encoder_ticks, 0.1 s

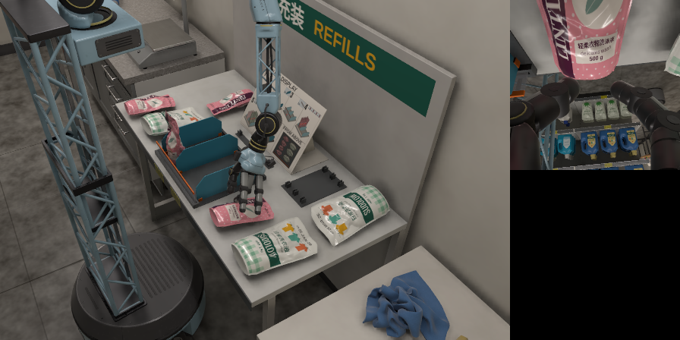R joints 26 84 -24 99 17 26 52, 301 -404 137, -50 1 -86, -20 -97 11, 34, tips 0 -29 178, 30 122 159, 0 28 180, -30 122 160. Torso joints 987. Camera -361 -1431 1301, 44 61 -66, 81 -59 0
2339,3003,1781,3171,2244,2340,2640,34,0,-29,178,30,122,159,0,28,180,-30,122,160,987

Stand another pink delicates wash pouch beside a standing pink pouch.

2339,3003,1781,3171,2244,2339,2640,129,0,-85,179,30,94,177,0,80,182,-30,96,177,987
